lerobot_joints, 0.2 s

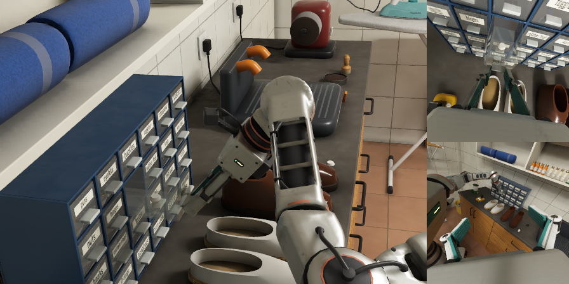R joints 81 49 -19 127 -87 79 -41, 394 -114 429, 19 95 -26, 90 -6 43, 144. L joints 86 81 -58 110 -163 119 25, 567 631 179, 45 45 -77, 71 -71 0, 35. Torso joints 227. Camera -244 1010 749, 79 -41 -45, -49 -87 -6
{"right_j1.pos": 81.1, "right_j2.pos": 49.3, "right_j3.pos": -18.7, "right_j4.pos": 127.5, "right_j5.pos": -86.7, "right_j6.pos": 78.7, "right_j7.pos": -41.3, "right_grip.pos": 100, "left_j1.pos": 86.0, "left_j2.pos": 80.6, "left_j3.pos": -58.4, "left_j4.pos": 110.3, "left_j5.pos": -163.1, "left_j6.pos": 119.0, "left_j7.pos": 25.5, "left_grip.pos": 24, "t1.pos": 227.5}

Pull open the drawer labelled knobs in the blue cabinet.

{"right_j1.pos": 81.1, "right_j2.pos": 49.3, "right_j3.pos": -18.7, "right_j4.pos": 127.5, "right_j5.pos": -86.7, "right_j6.pos": 78.7, "right_j7.pos": -41.3, "right_grip.pos": 100, "left_j1.pos": 86.0, "left_j2.pos": 80.6, "left_j3.pos": -58.3, "left_j4.pos": 110.3, "left_j5.pos": -163.1, "left_j6.pos": 118.9, "left_j7.pos": 25.5, "left_grip.pos": 32, "t1.pos": 227.5}
